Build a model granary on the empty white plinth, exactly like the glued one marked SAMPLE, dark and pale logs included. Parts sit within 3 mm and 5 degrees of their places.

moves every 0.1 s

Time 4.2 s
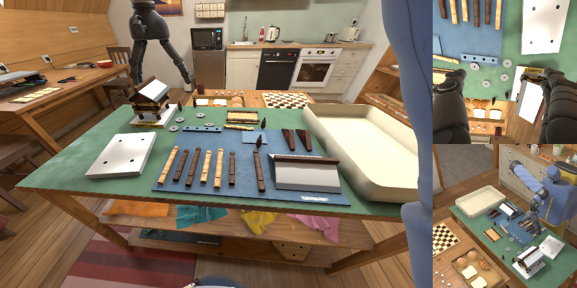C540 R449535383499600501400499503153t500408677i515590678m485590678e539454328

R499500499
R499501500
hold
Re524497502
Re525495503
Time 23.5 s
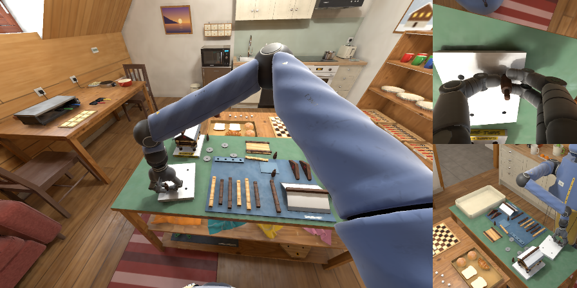C540 R435654349491599507401491496008t500482659i515511660m485513659e532525366

hold
R499501500
R499500500501499499500
R499500500501498496500
R498501500501499496500
R498503500
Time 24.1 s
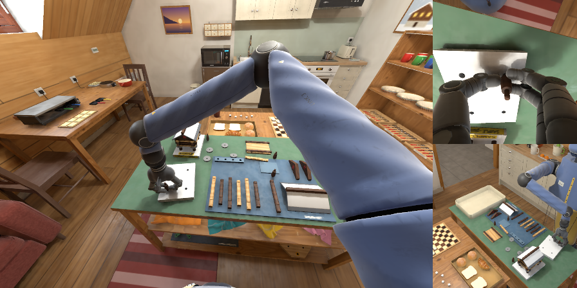C540 R435654349494600508400494494008t500482659i515511660m485513659e528524365

R499505500500500499500
R500505500
R499505499
R499506499
hold
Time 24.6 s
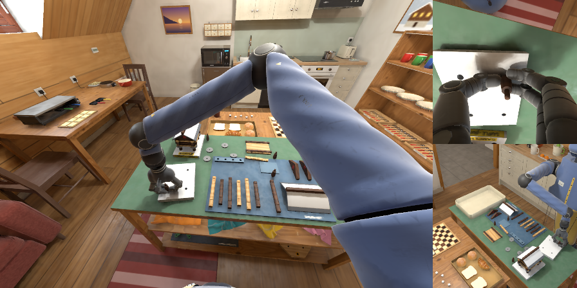C540 R435656349495600508400495494008t500482659i515511660m485513659e527525365

hold
R499502499
hold
hold
Rt500503499i500498499m500497499
Rt500500501i500499500m500499500
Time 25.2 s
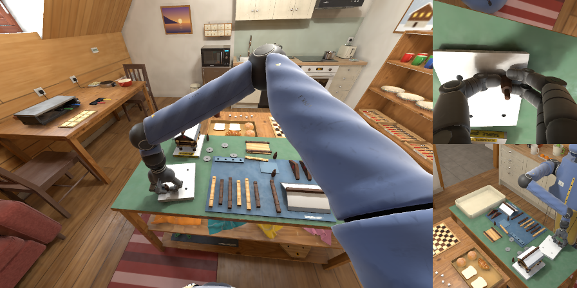C540 R435657349495600508400495494008t500482659i515511660m485513660e527526365

Rt500498500i500502500m500501500
Rt500497500i500503500m500503500
Rt500496500i500505500m500504500
Rt500492501i500511500m500508500
Rt500490502i500513500m500510500
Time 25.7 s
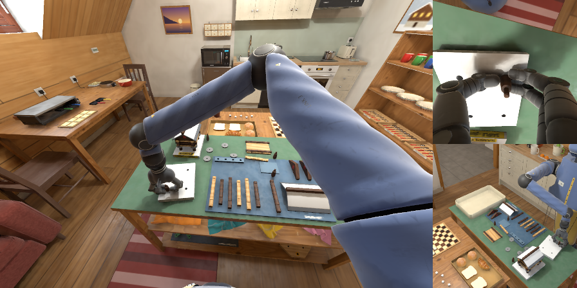C540 R435657349495600507400495494015t500479658i515515660m485517660e527526366

Rt500490502i500512500m500507500
Rt500492501i500504500m500503500
Ri500499500
Rt500496500
hold
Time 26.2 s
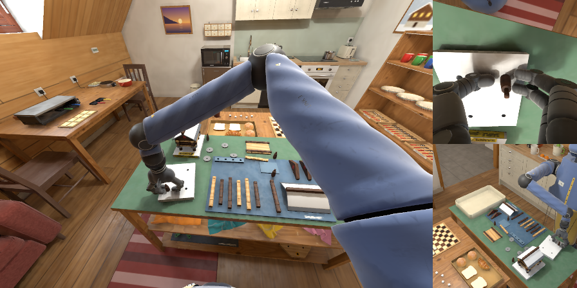C540 R435657349495600507400495494033t500470658i515526660m485525660e527526366

R499501500t500499501
R499500500t500502500m500499500
R499495500t500506499i500498499m500497499
R499485500t500508498i500496498m500496498
R501473500t500507498i500495498m500496498e530476498
R504463501t500500501i500502501m500502501e537469497
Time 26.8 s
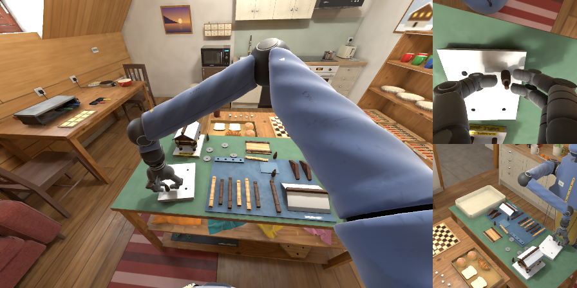C540 R435650349495600508400495494023t500476657i515521658m485521658e529521364

R515464502e547470497
R531473505499500500500e564477499
R544484507e575485499
R550494508498499500500e580492498
R551500508
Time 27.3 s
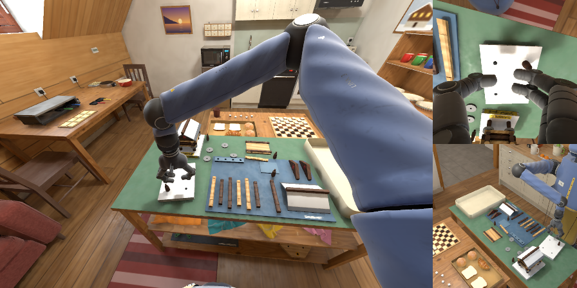C540 R451637352494600507400494494028t500474658i515525660m485524660e550510363

R550501508499500500500
R552502508499500500500e584502490
R552502507e582500486
R552502507499500499500e581500482
R550502508499500500500e581505479
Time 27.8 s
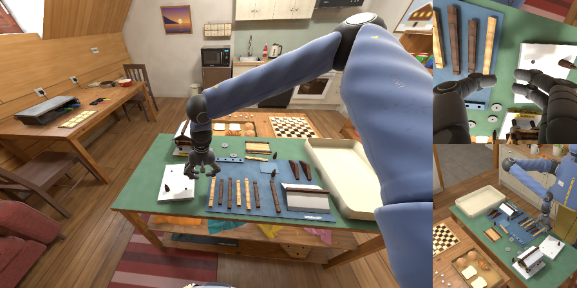C540 R478638356493600505400493493028t500474658i515525660m485524660e579510360

R552502508498500500500e582506475
R552502508e579506472
R551502507e578506468
R551502507499500500500e577507464
R551501507e575508461
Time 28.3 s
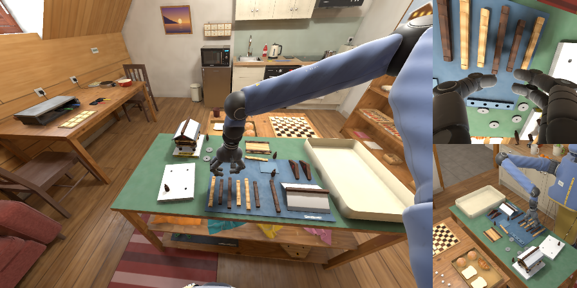C540 R509638361491600503401492493028t500474658i515525660m485524660e609511349

R551501508e573510459
R551502508499500499500e571511457
R551502508e567512455
R552502508499500500500e566512451
R551502508499500500500e561513451
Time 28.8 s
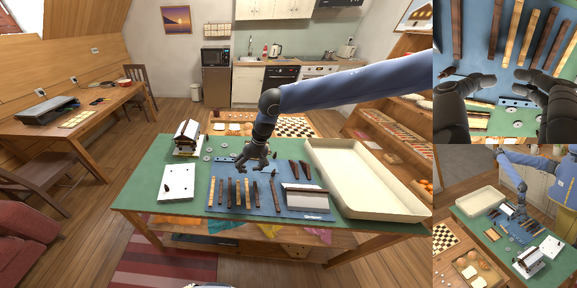C540 R535639365491600502401491493028t500474658i515525660m485524660e635514333

R550501508e555513452
R550502507499500499500e553515451
R547502507e548516453
R542502507499500500500e541515457
R533505505
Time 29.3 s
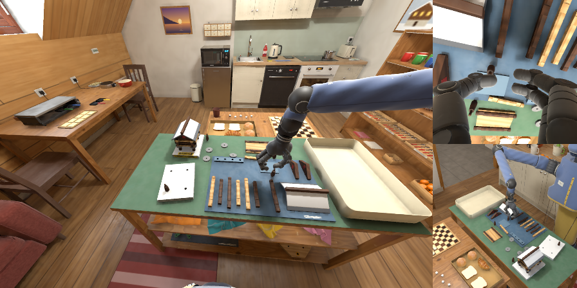C540 R564640370490599500401490493028t500474658i515525660m485524660e653517316

R523509503
R512509501
hold
hold
hold
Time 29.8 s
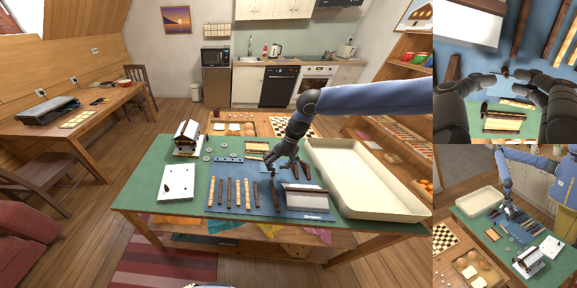C540 R571643371490600500401490493028t500474658i515525660m485524660e656520313

R499500500
hold
R499500501
hold
hold
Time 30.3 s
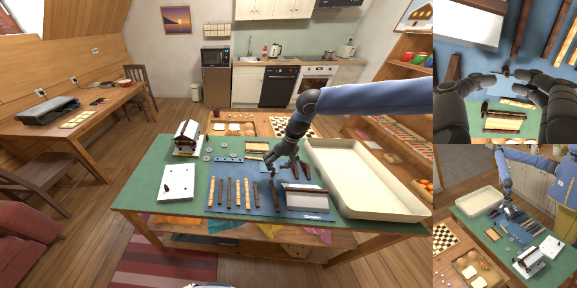C540 R571643371490600500401490493028t500474658i515525660m485524660e656520313

hold
R497508500500499500500
R496517500
R496523500500499499500
R496524499e511517492
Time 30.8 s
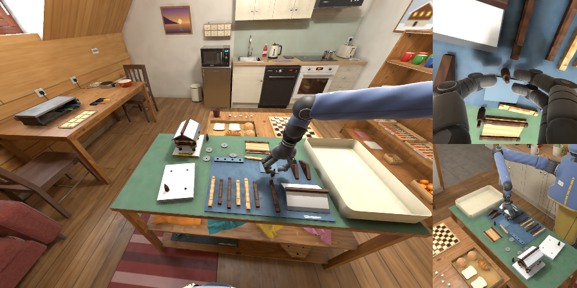C540 R571650371491600499401491492028t500474658i515525660m485524660e655523315

R496520499e512515490
R496515499e515514487
R497508499
hold
hold
hold
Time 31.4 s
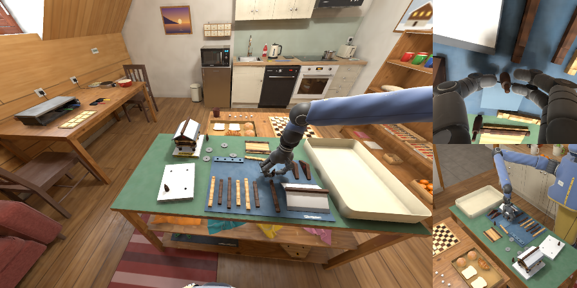C540 R570656371491600499401491492028t500474658i515525660m485524660e654526318

hold
hold
R498500499
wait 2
Rt500505500i500496500m500496500
Ri500495500m500495500
Rt500505500i500495500m500495500
Rt500503500i500495500m500495500
Rt500502500i500495500m500495500
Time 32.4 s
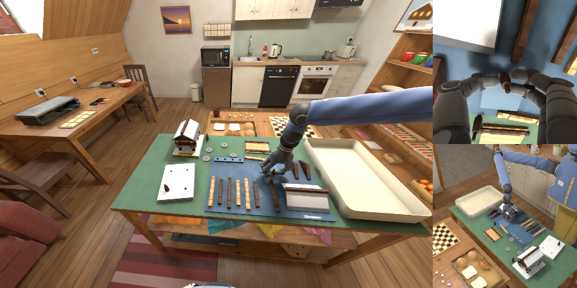C540 R570656371491600499401491492017t500479658i515519660m485519660e654526318

Rt500503500i500495500m500495500
Rt500503500i500495500m500495500
Rt500504500i500495500m500495500
Rt500499500i500499500m500499500
Rt500501499i500499499m500499499
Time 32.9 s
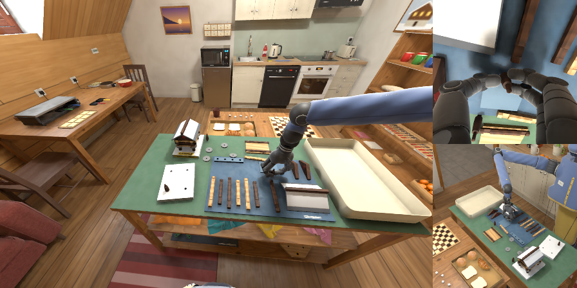C540 R570656371491600500401491492010t500482659i515514661m485513661e654526318

Rt500504497i500498498m500497498
Rt500506496i500496497m500496497
R498498499
R498491499t500506497i500495498m500495498
R498483500
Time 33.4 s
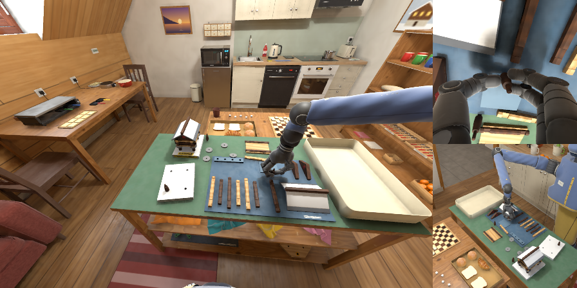C540 R570655371491600499401491492009t500482658i515514659m485513659e654525317

R498478500
R499479500
R499488500
R498496500
hold
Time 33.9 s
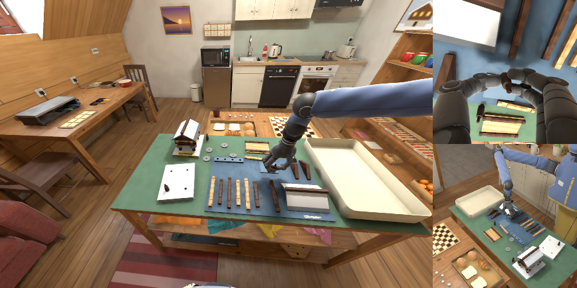C540 R570646371491600500401491492009t500482658i515514660m485513660e655522315

hold
R486500500e508504492
R471500501e500503502
R458500502500499500500e492503511
R450500503500499501500e488505515
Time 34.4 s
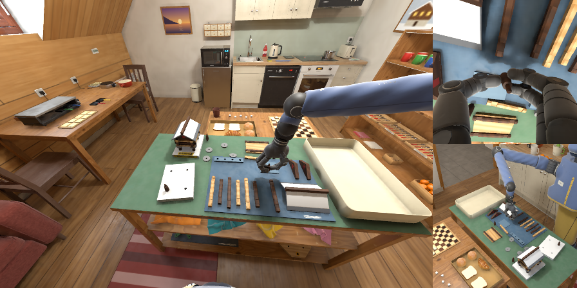C540 R559646372491600499401491491009t500482658i515514660m485513660e647520323

R447500503e485505517
R445501503e484505518
R444501503500500501500e482506518
R444501503e482506517
R444501503500500501500e482507516
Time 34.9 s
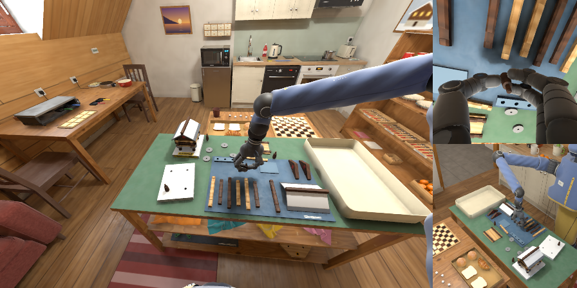C540 R530646373490599499401490491009t500482658i515513660m485513660e626519341

R444500503e479507516
R444501503e479506515
R445501502e481507513
R445501503500500502500e481506511
R444500503
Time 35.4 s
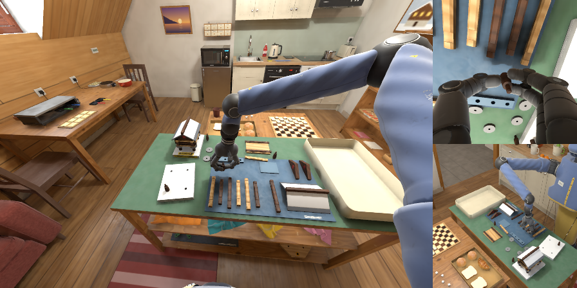C540 R501647375489599499401489491009t500482658i515513660m485513660e601519355

R444500503
R444502503501499501500
R444501503e478505508
R445501503e477503507
R444501503500500501500e477504506
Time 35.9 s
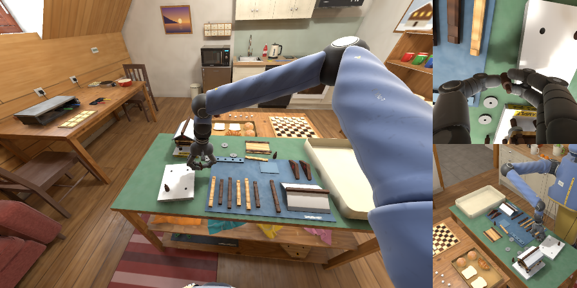C540 R471647377488599499401488490009t500482658i515513660m485513660e575522364

R444502503
R446502503
R446502503501500501500
R451503503e481504502
R457505502e486503501
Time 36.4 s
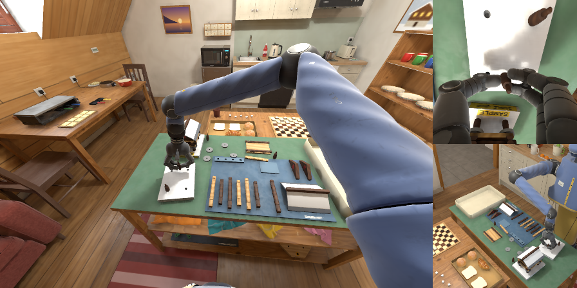C540 R445647378487599498401487490009t500482658i515513660m485513660e548525367

R466507501
R475508501
R486505501
R495502500501500501500
hold
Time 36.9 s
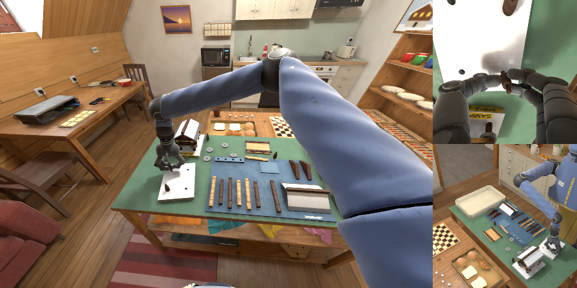C540 R432650379487599499401487490009t500482658i515513660m485513660e538528367

hold
hold
hold
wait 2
R500501500
hold
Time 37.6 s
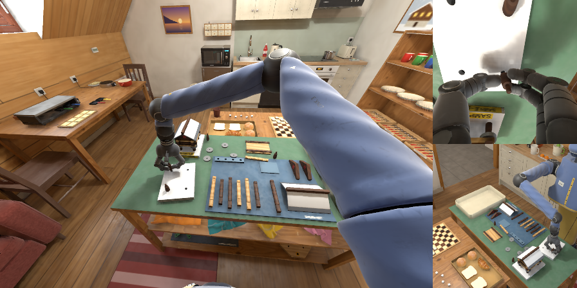C540 R432650379486599499401486490009t500482658i515513660m485513660e539528367

R499501500
hold
R499502500500499500500
R499505500
R499506500501499500500
R499506500501499500500
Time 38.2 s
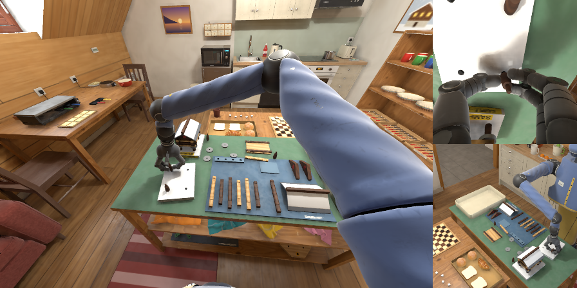C540 R432651379486599499402486489009t500482658i515513660m485513660e539529367

R499506499
R499506499
R499507500
R499508500
R499506499
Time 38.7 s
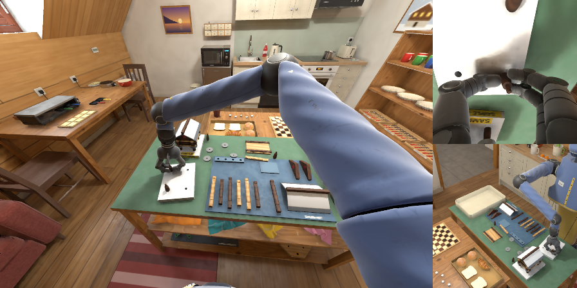C540 R432654379486599500402486488009t500482658i515513660m485513660e538531368

R499503499
hold
hold
Rt500503499i500498499m500497498
Rt500501500i500499500m500499500
Rt500498500i500502500m500502500
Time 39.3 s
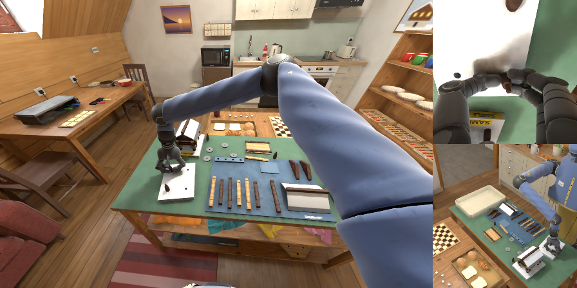C540 R432655379486599500402486488009t500482658i515513660m485513660e538532368

Rt500497500i500503500m500503500
Rt500496500i500505500m500504500
Rt500492500i500509500m500510500
Rt500495500i500508500
Ri500506500m500507500
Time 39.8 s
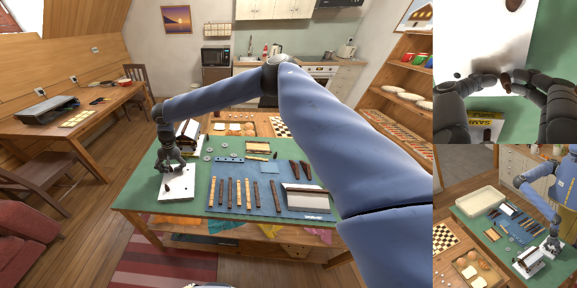C540 R432655379486599500402486488026t500474658i515523660m485523660e538532368

hold
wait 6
R499500500
R499494500
R500485500e524486499
R502476501500496499500e526476497
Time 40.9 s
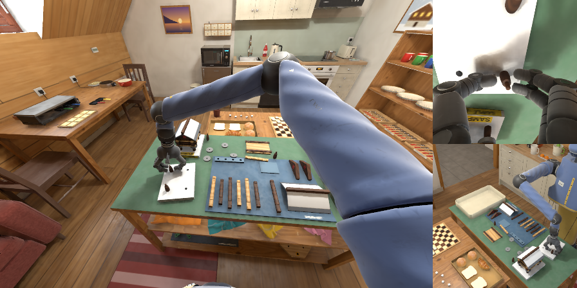C540 R432652379486599500402486488028t500474658i515524660m485525660e539529367

R506469504501490499500
R514467509501486499500
R523469513501483498500
R530475516501482498500
R533482518500482498500e546476493
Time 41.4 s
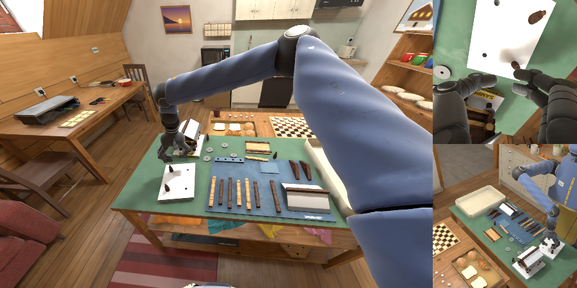C540 R440637383488599499407488466028t500474658i515525660m485525660e546515364

R536487521500482498500e546478492
R536492521500482499500e545482492
R536494523501482499500
R535494525501482498500
R532494529500482498500
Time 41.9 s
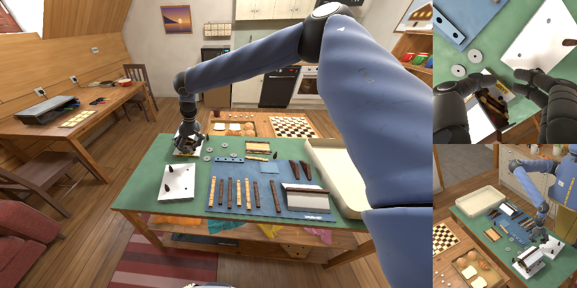C540 R462630397491600496426491433028t500474658i515525660m485525660e557505361

R529494532500483499500
R525495535500483499500e521489494
R521494538501482498500
R515494540501481498500
R511494542500482499500
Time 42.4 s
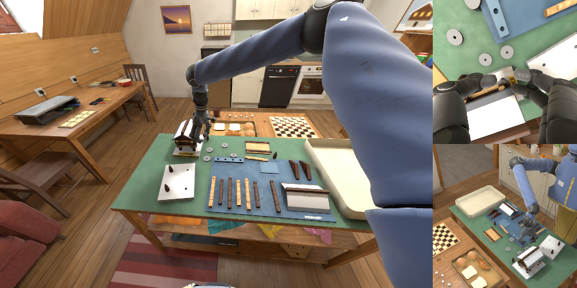C540 R475627416495600494453492412028t500474658i515525660m485525660e555500359

R507495543500483499500
R504496544501483499500
R501499544501482499500e487511504
R500503544501482499500e486523508
R500513541500482499500e487536511
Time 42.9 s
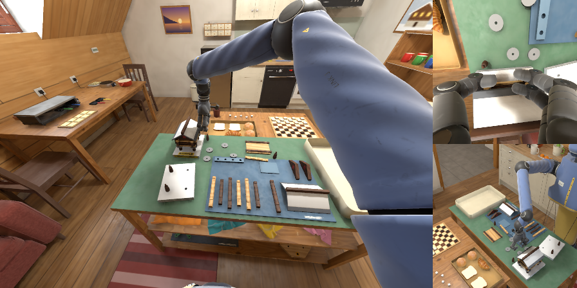C540 R478625440498600492484492402028t500474658i515525660m485525660e538506361

R501523537500482499500e486542512
R501531528500483499500e490539510
R500533518501485499500e497532508
R499531509501489499500e506527507
R499527503501494499500e513519506
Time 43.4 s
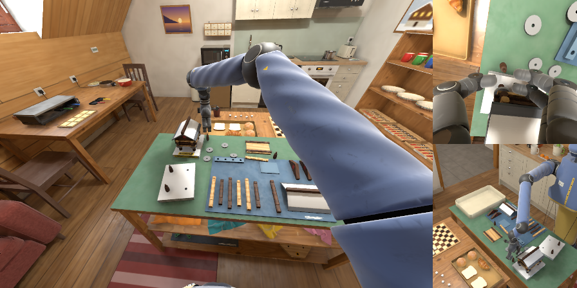C540 R479639453501600490513490401028t500474658i515525660m485525660e524525364

R499520501
hold
hold
R499500499500500500500
hold
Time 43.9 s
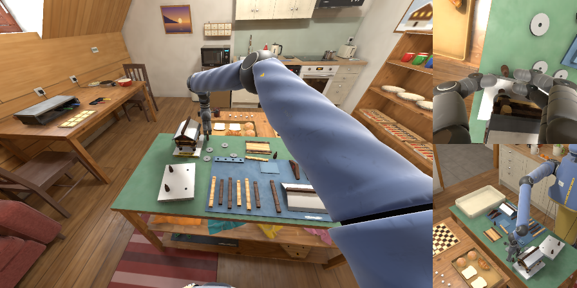C540 R479644454501600491515491402028t500474658i515525660m485525660e523529365

R499501500
R499506500
R499514499500499500500e522513506
R499521498e524519507
R500525498500499500500
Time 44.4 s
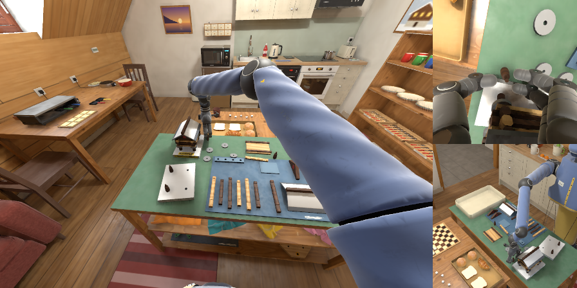C540 R479651453501600491516491402028t500474658i515525660m485525660e524534366

R499523498
R499519498
R499511499
hold
hold
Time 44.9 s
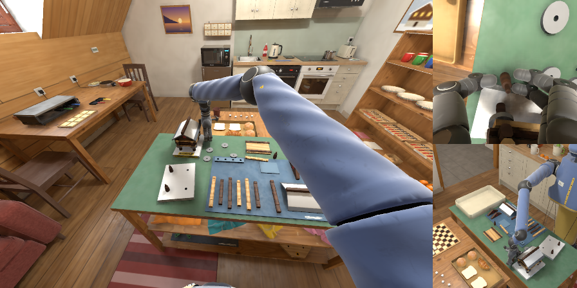C540 R479658453501600491517491402028t500474658i515525660m485525660e525539367

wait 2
Rt500505500i500496500m500496500
Rt500506500i500495500m500495500
Ri500495500m500495500
Rt500503500i500495500m500495500
Rt500502500i500495500m500495500
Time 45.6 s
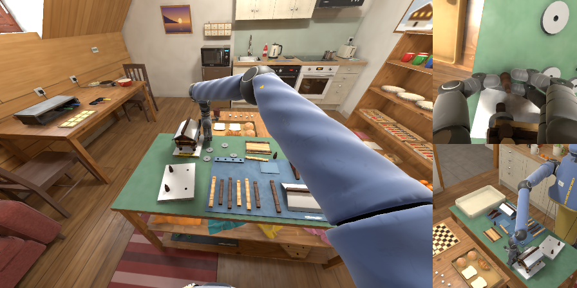C540 R479657453501600491517491402017t500480658i515519660m485519660e525539367

Rt500502500i500495500m500495500
Rt500503500i500495500m500495500
Rt500504500i500495500m500495500
Rt500499500i500499500m500499500
Rt500501499i500499499m500499499
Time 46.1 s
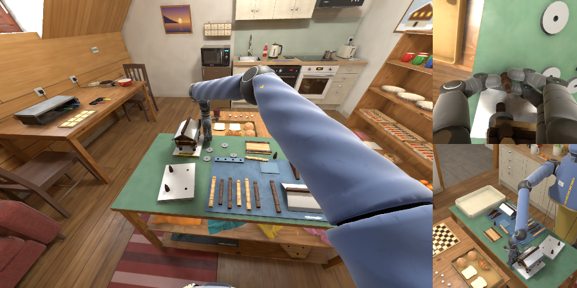C540 R479657453501600491517491402010t500482659i515514661m485514661e525539367

Rt500504497i500497498m500497498
Rt500506496i500496497m500496497
R499499499t500505497
R499492499t500506498i500495498m500495498
R499484500
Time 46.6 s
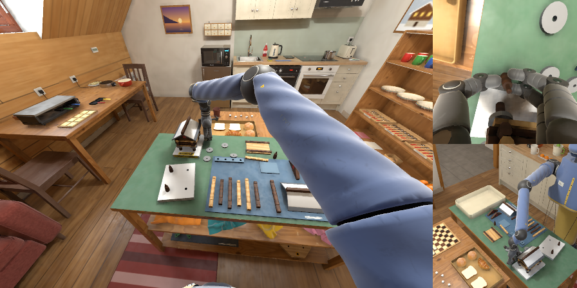C540 R479657452501600491517491402009t500482658i515514660m485513660e525538367

R499478500
R499479500i500494497
R499487500
hold
hold
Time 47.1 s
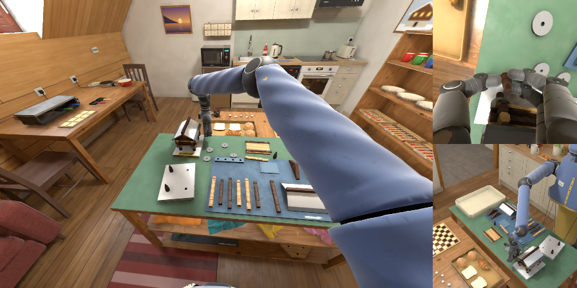C540 R479648453501600491517491402009t500483658i515514660m485513660e525533366

hold
R499487500
R499472498
R501461490
R504461479
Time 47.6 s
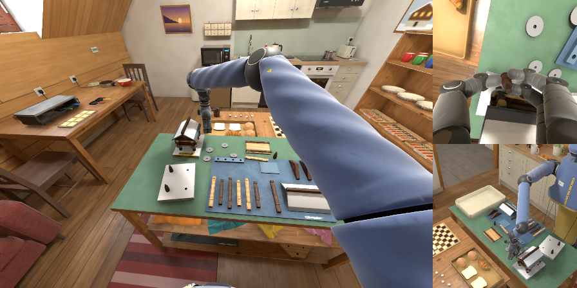C540 R479640452501600491517491402009t500483659i515514660m485513660e528525365

R509472466
R510487453
R510500446498499500500e569481496
R509506444e564487495
R506508444
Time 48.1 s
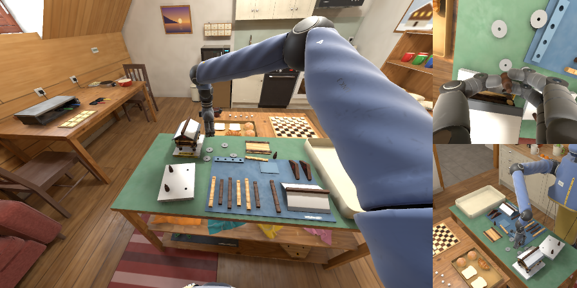C540 R485631427501600491517491402009t500483659i515514660m485513660e553511363

R504508444
R500509443
R496509443498500499500
R491509444e533502495
R486510446e529503496
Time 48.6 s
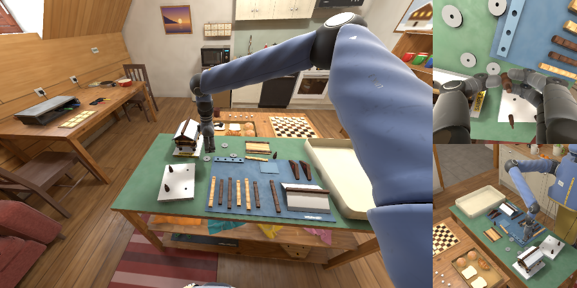C540 R485635400502600491517491402009t500483659i515514660m485513660e567510361

R481510447e522505498
R476509449498500500500e515507500
R470509451498499500500e508509502
R467509453e502510503
R465509456e499509503
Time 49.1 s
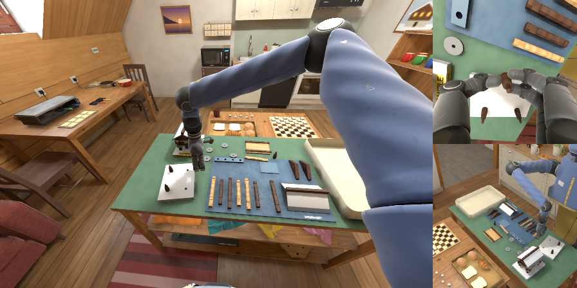C540 R471640370502599490518490402009t500483659i515514660m485513660e561513363

R466510458e498510503
R469512461e498511503
R475515468499500500500e501512503
R483519479
R492521490
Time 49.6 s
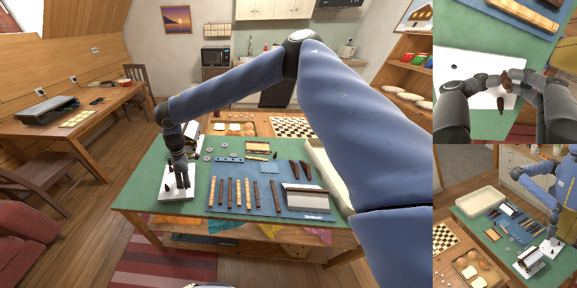C540 R458646353503599489518489402009t500483659i515514660m485513660e548519366

R498514497
R499506500
R499501500
hold
hold
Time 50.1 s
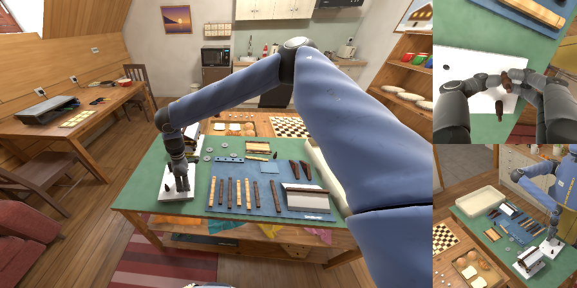C540 R457650351502599489518488402009t500483659i515514660m485513660e547522366

R499503500500499500500
R498505500500498500500
R498506500
R499506500
R499506499
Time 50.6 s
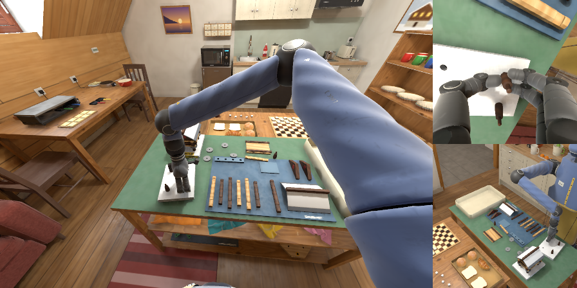C540 R457653351502599489520488403009t500483659i515514660m485513660e547523367

R499506499
R499507500
R499507500
R499505500
hold
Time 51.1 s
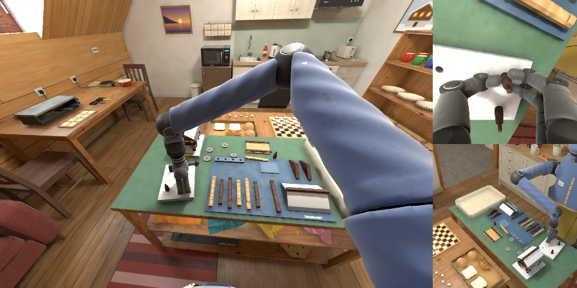C540 R456655351502599489520488403009t500483658i515514660m485513660e546525367

hold
Rt500503499i500497498m500498499
Rt500501500i500499500m500499500
Rt500498500i500502500m500502500
Rt500497500i500503500m500503500
Rt500496500i500504500m500504500
Rt500492500i500509500m500510500
Rt500494500i500508500m500510500
